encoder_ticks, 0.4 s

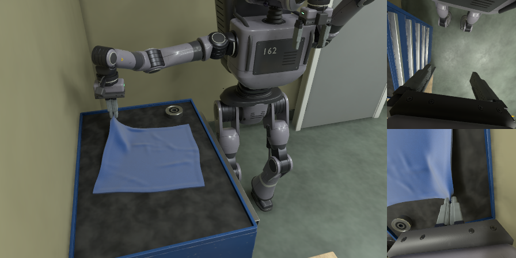R joints 61 80 -24 54 -119 115 -29, 316 -712 1048, 0 -1 -100, -12 -99 1, 4. L joints 141 5 -98 75 140 -100 71, 342 -7 1242, 0 0 -100, 0 100 0, 94. Torso joints 374. Camera 1252 -670 1620, -79 21 -58, 25 97 0
2737,2957,1774,2661,699,3360,1719,4,3651,2099,936,2899,3641,907,2861,94,374

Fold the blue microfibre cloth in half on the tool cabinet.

2890,3014,1540,2767,843,3361,1827,5,3649,2101,935,2907,3639,913,2864,94,377
